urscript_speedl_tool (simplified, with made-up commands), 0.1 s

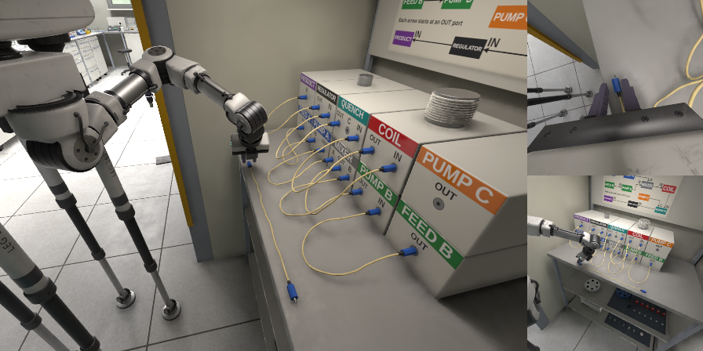R -51 417 714, -8 85 53, 99 0 15, 24. Base. Camera 454, 0 56 83, 100 0 0

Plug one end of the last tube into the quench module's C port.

speedl(in_tool([-0.019, 0.001, 0.030, 0.09, 0.00, -0.15]), a=5)
rq_move(210)
set_base([0.000, 0.000, 0.00])
